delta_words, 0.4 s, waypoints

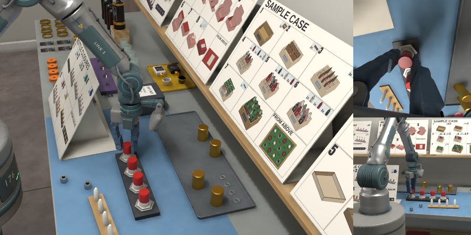R -127 820 1084, -1 100 -1, 99 1 -14, 29. Base. Camera 881, 1 54 84, 100 -2 0

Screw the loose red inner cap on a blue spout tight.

R left 8 down 1 near 11 tipnear 1 cw 51 close 29 B500500500
